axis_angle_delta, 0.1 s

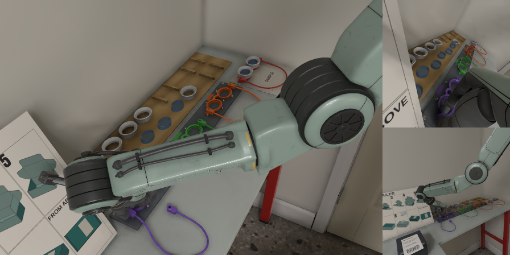R 561 224 784, 11 1 -99, 6 -100 0, 1, tips 20 42 149, 21 71 151, 8 54 78, -14 51 69. Base. Camera 218 587 1428, 36 -66 -66, -88 -47 0

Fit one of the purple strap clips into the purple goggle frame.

position: 0.0 0.0 -0.1; gripper: 0.2; thumb: 0.0 -0.1 0.0; index: 0.0 0.1 0.0; middle: 0.0 -0.1 -0.1; ring: 0.0 0.0 0.0
base: 0.0 0.0 0.0
